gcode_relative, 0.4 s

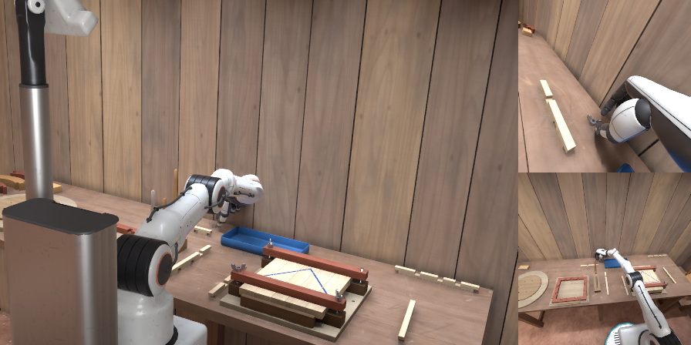R 936 274 38, 15 36 -92, 77 54 34, 9, tips 21 45 177, 22 88 178, 9 62 106, -14 57 94, -30 56 85. Base. Camera -825 -661 790, 88 39 -27, 42 -91 6

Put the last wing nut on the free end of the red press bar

G91 G1 X-0.3 Y0.7 Z-11.0 A0.1 B0.1 C0.3 S9.4
M100 (thumb) 0.1 -1.0 -0.3
